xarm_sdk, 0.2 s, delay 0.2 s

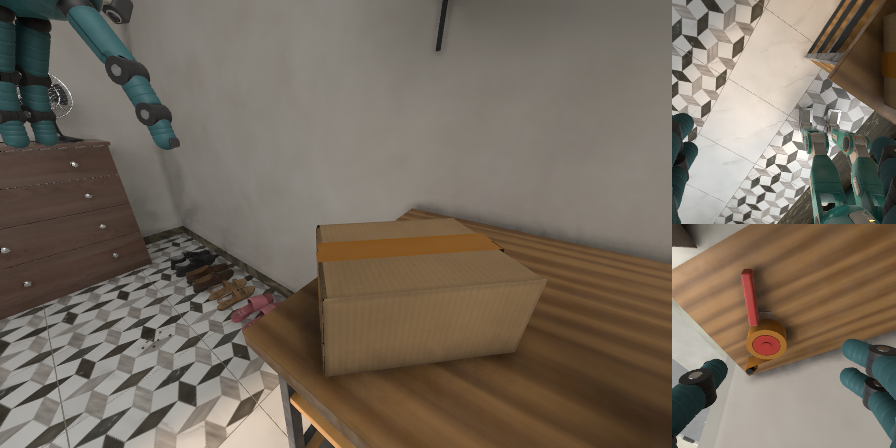R 368 -527 308, 23 -29 -93, 78 62 0, 84, tips 0 -51 146, 12 50 147, -12 50 146. L 400 273 261, 0 0 -100, 0 -100 0, 126, tips 0 75 146, 12 -73 147, -12 -73 147. Base. Head 8 24. Camera 199 13 270, 91 13 -41, 14 -99 0
right.set_servo_cartesian([367.8, -527.4, 307.8, -179.9, 21.6, 128.5])
right.set_gripper_position(563)
right.move_thumb(0.0, -50.9, 145.6)
right.move_index(11.5, 50.0, 146.9)
right.move_middle(-11.5, 49.7, 146.4)
left.set_servo_cartesian([399.6, 272.6, 261.5, -179.7, 0.2, 0.1])
left.set_gripper_position(850)
left.move_thumb(0.0, 74.6, 145.7)
left.move_index(11.5, -73.3, 146.8)
left.move_middle(-11.5, -73.0, 147.1)
base.move(0.0, 0.0, 0.0)
head.move(8.0, 23.9)

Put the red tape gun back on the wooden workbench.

right.set_servo_cartesian([358.8, -449.6, 336.7, -179.7, 19.7, 135.5])
right.set_gripper_position(565)
right.move_thumb(0.0, -51.2, 145.6)
right.move_index(11.5, 50.3, 146.9)
right.move_middle(-11.5, 50.0, 147.1)
left.set_servo_cartesian([399.9, 272.8, 261.1, -179.8, 0.2, 0.1])
left.move_thumb(0.0, 74.9, 145.7)
left.move_index(11.5, -72.8, 146.9)
left.move_middle(-11.5, -72.6, 147.1)
base.move(-0.1, 0.1, 0.0)
